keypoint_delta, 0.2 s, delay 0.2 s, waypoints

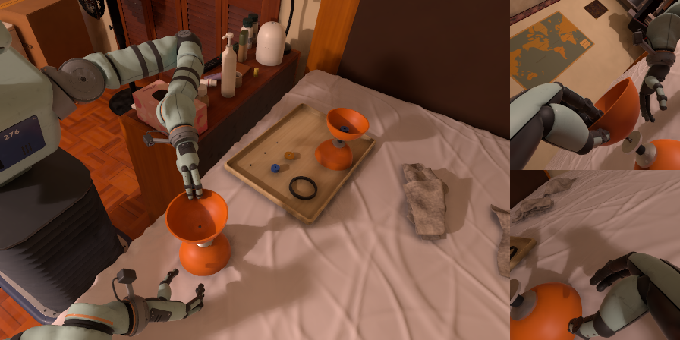R -86 634 250, 21 46 86, 86 33 -38, 48, tips 13 9 105, 17 70 105, 3 70 105. L -87 530 402, 23 82 -53, -31 58 76, 0, tips 12 -33 104, 20 -42 105, 4 -46 105. Base. Camera 687, 7 74 67, 100 -9 0

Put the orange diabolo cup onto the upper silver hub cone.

R500499501505503498497499501t500501500i500501501m500500500 L489499493506502506506502506t501482492i497509496m500509495 B500500500
